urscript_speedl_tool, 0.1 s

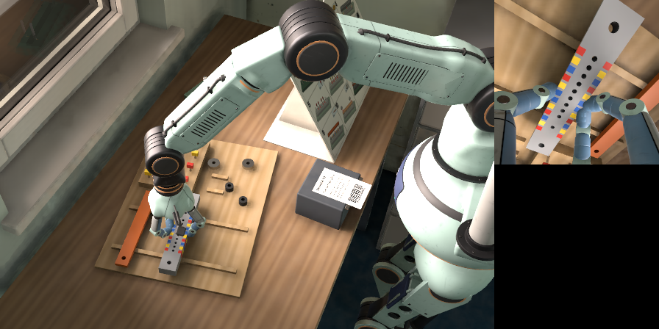R -142 1105 775, 1 100 0, -97 1 23, 24, tips 0 -33 146, 8 12 141, -4 12 140. Base. Camera 1149, 1 75 66, 100 -1 0

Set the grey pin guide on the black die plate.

speedl(in_tool([-0.126, 0.000, -0.142, -0.02, 0.01, 0.17]), a=5)
rq_move(239)
set_thumb([0.000, 0.000, 0.000])
set_index([0.000, 0.000, 0.000])
set_middle([0.000, 0.000, 0.000])
set_base([0.000, 0.000, 0.00])
